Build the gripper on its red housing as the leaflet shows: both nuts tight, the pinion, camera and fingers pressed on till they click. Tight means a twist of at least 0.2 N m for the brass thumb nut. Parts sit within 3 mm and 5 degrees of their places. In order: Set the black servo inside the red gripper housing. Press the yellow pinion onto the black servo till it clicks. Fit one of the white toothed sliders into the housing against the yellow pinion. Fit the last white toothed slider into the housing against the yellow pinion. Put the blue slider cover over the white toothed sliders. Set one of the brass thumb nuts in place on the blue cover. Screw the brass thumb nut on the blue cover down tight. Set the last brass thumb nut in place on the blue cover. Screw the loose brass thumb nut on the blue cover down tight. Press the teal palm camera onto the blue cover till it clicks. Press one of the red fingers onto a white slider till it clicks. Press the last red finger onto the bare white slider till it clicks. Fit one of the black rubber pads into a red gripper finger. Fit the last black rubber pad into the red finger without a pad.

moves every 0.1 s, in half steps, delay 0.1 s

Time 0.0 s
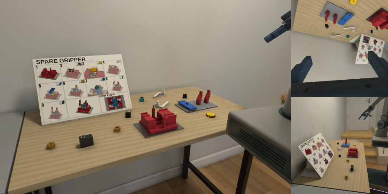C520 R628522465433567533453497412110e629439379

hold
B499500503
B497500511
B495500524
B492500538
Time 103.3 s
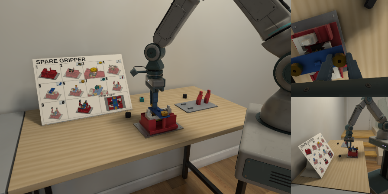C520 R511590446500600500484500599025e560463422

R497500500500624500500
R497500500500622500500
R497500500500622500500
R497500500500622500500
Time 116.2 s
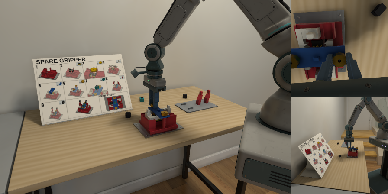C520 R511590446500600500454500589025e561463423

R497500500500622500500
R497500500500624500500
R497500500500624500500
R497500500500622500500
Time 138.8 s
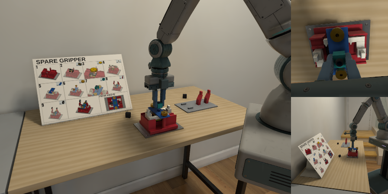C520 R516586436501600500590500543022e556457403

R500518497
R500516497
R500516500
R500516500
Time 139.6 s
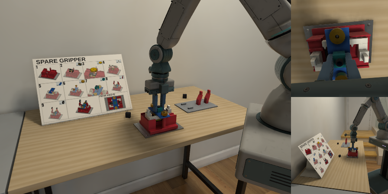C520 R516591436500600501590500543022e554459405

R500514500
R500508500
R500502500
R500498500
R500496500
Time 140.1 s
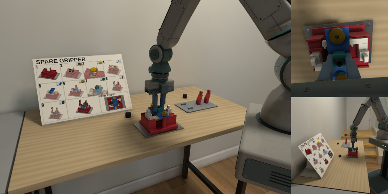C520 R516591436500600501590500543022e554459404

hold
hold
R500498500
R500500500500500500510
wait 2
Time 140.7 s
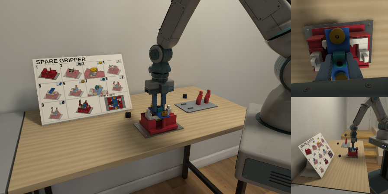C520 R516591436500600501590500543032e554459404

hold
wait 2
R500482500
R502464501
R508452509500506500500
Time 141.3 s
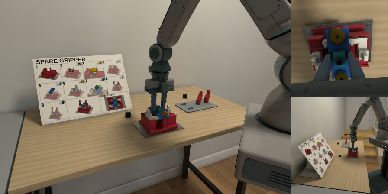C520 R515588436500600501590500543032e554458404

R520454523502512501514
R540462547504528508500
R557472568508544516500
R565482579515556526500
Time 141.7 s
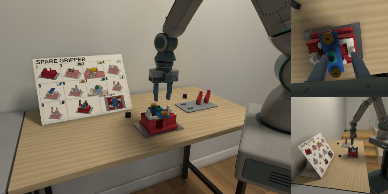C520 R521580442496600503595503531046e562453402

R565486584522560531500
R571490586520560530500
R575494589514562525500
R582498594504566518500
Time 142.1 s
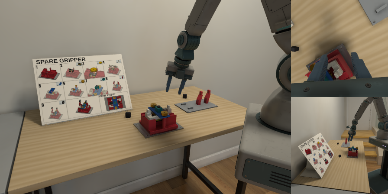C520 R535577459481596520597521492046e573449405

R584502591497568510500
R585506587488566503500
R583510580477564498500
R579512575467562490500
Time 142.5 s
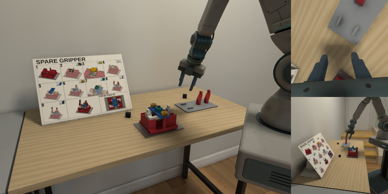C520 R552578476486596524582525448046e577450413

R575516569462560487500
R575522569468556489500
R573528570476552492500
R558532556488536496500
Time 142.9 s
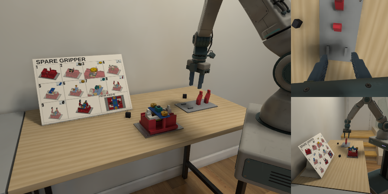C520 R567582490499600504554504416046e569459424

R535532536496518499500
R516520515500506500500
R506508505
hold
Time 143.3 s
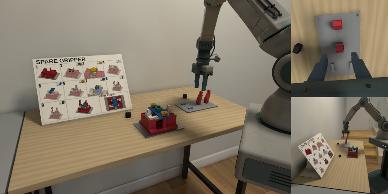C520 R574587497500600500543500410046e568467434

hold
R500500500
R500502500
R501518498
R501538498
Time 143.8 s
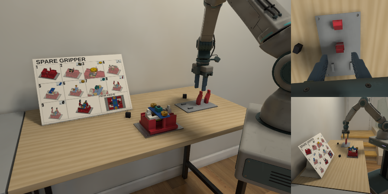C520 R574587497500600500543500410046e568467434

R501556498
R501562498500498500500
R501556498
R500542500500500500500
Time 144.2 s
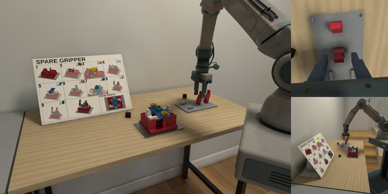C520 R574598496500600500544500410046e567472439

R499532502
R498528499
R500518500
hold
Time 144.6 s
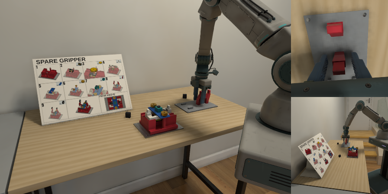C520 R574604497500600500543500410046e566476443

hold
R501500498500500500460
R501500498500500500460
R500500500500500500460
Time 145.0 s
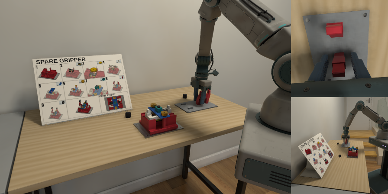C520 R574605496500600500543500410028e566477444

R500500500500500500481
R500500500
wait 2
R500480500
R498460499500496500500
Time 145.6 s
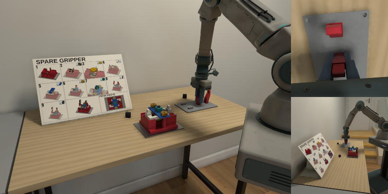C520 R574605496500600500543500410019e566477444

R492442491502480501500
R485438484503460500500
R478442476510440500500
R472452471514430501500
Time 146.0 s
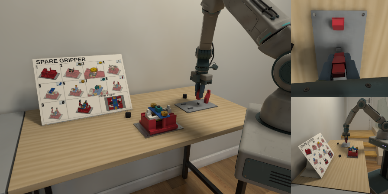C520 R573595495500600501555501416019e568469438

R467460468520428503500
R464466468526428502500
R464472465529428502500
R462474464530430500500
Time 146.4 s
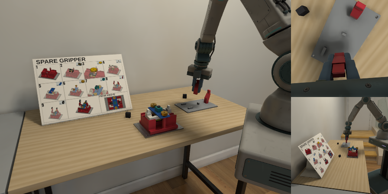C520 R566587489495599514588511454019e575458428

R460476463526430495500
R458478459523428492500
R456480455517426488500
R459482454511426486500
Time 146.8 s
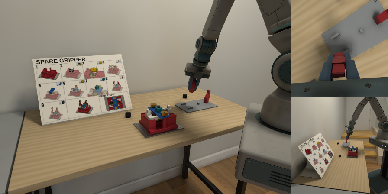C520 R558582481487595528599512504019e582452421

R456484452509426482500
R457488450509426482500
R459488449509424482500
R460490450508426483500
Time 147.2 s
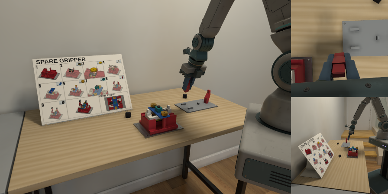C520 R550579472484595527584499554019e583449415

R460492450500428480500
R461494448492428477500
R463496450488428473500
R466498449486428475500
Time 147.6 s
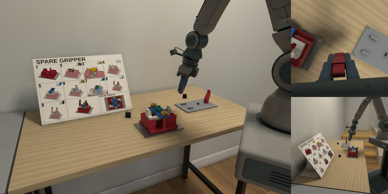C520 R541577462485597519546490588019e583448412

R466500449485428476500
R464500448486428479500
R461504446489428484500
R457510445493430490500
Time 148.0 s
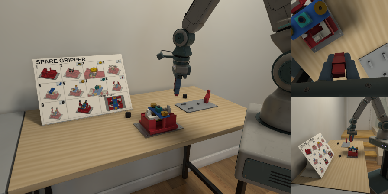C520 R534577452495600504495496600019e580449415

R460520450495448494500
R469526462498468496500
R483518480500486500500
R493506492
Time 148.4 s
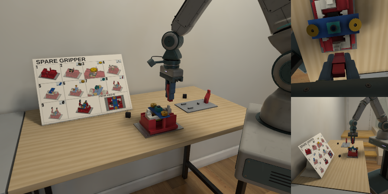C520 R527580442500600499459501591019e575452417

hold
hold
hold
R501508498
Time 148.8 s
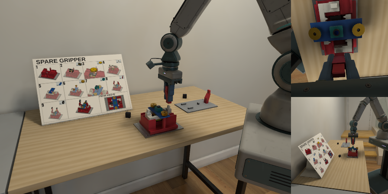C520 R526581441500600500457500590019e574453417

R502516497
R501520498
R500516500
R500514500
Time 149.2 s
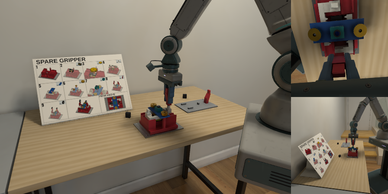C520 R526584441500600500457500590019e573454418

R500518500
R500524500
R500520500
R500516500
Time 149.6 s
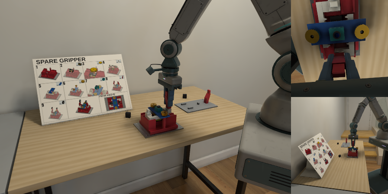C520 R526587441500600500457500590019e571455419

R500520500
R500520500
hold
R500514500
R500506500
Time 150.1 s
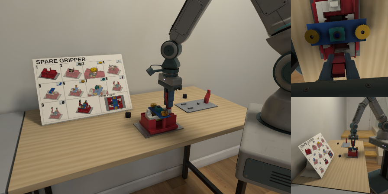C520 R526587441500600500457500590019e570456420

R500500500
R500496500
R500494500
hold
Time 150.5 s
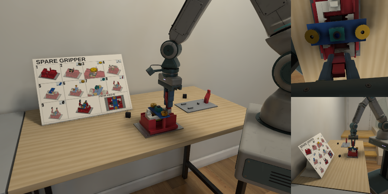C520 R526587441500600500457500590019e571455419

hold
R500500500
R500502500500500500510
R500502500500500500509
hold
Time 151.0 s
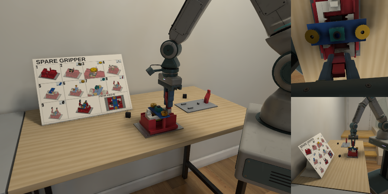C520 R526587441500600500457500590019e571455420

hold
hold
hold
R500482500
R500464500
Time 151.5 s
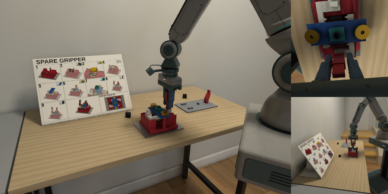C520 R526587441500600500457501590028e570455420

R500448500
R503444500
R500442500
R503442502
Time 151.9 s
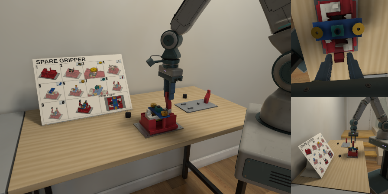C520 R526577441500600500457500590028e576451415

R517450520
R537460540503500502518
R558476569512500511500
R574488588523498520500
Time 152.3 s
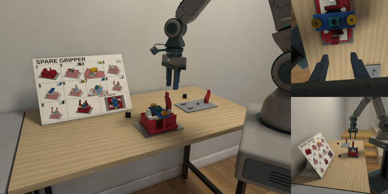C520 R531567446499600501457498590046e583447411

R583498603534500525500
R587504608540500523500
R589510605532502511500
R591514601517502498500
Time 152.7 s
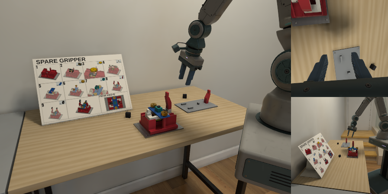C520 R547567466484596524459471587046e593444408

R593520600504502491500
R595526597495500486500
R595532589478500483500
R595538584463500480500
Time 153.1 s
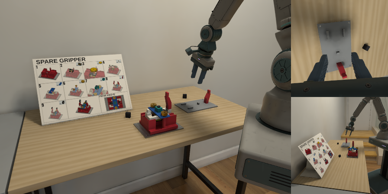C520 R566572485490596525457474587046e598447418

R588548579462502484500
R579556572471500488500
R556556552485500494500
R533550532494500498500
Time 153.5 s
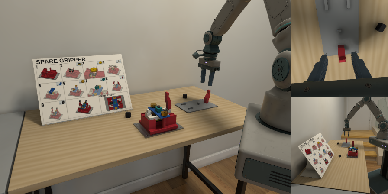C520 R583582500500600501456499590046e605459439

R513530512
R505512504
hold
hold
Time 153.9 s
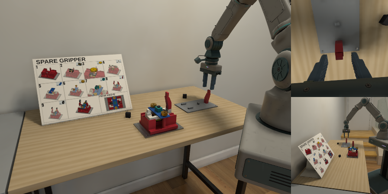C520 R586587503500600500456500590046e606465445

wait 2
R498518499
R497538498
R497556498
R498560499
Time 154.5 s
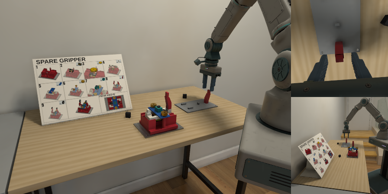C520 R586590503500600500456500590046e606466447

R500554497500502500500
R501542498
R500534500
R500528500
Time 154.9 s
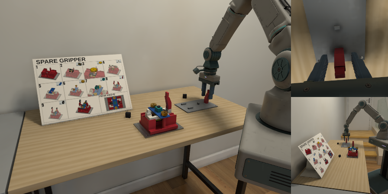C520 R586601502500600500457500590046e604472452

R500518500
hold
hold
R500500500500500500460
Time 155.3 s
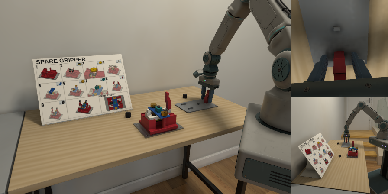C520 R586605502500600500457500590046e604475454

R500500500500500500460
R500500500500500500460
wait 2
R500500500500500500478
hold
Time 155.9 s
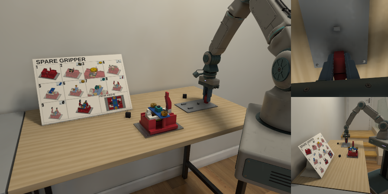C520 R586605502500600500457500590019e604475454

hold
R500480500
R497460498
R490440490
R477432480
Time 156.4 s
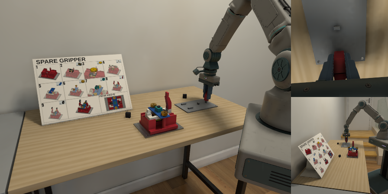C520 R586601502500600500457500590019e604472452

R456424465506500502500
R437422450515500504500
R423424437524500508500
R413430432529500512500
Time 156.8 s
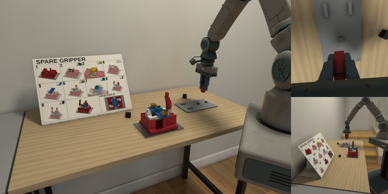C520 R576585495498600507457493590019e601461441

R410436430531500518500
R409442429527498520500
R408448423517498518500
R406454419503498512500
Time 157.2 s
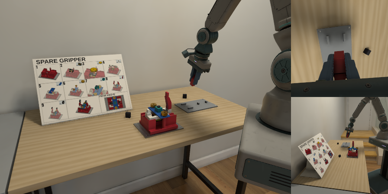C520 R558572481487595527459470586019e595448420

R403460417496498509500
R404466415491498508500
R405472413488498506500
R405478411484498501500
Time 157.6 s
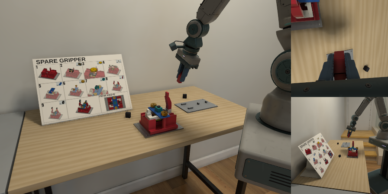C520 R539565464480595524460470586019e592444408

R404488408477498490500
R408498406473500480500
R410514407474500475500
R415532413478500476500
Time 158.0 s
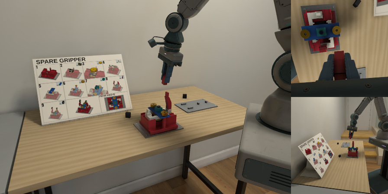C520 R520563446489599509458487590019e585445406

R425558426485500484500
R441578443490500490500
R465578464
R484562485
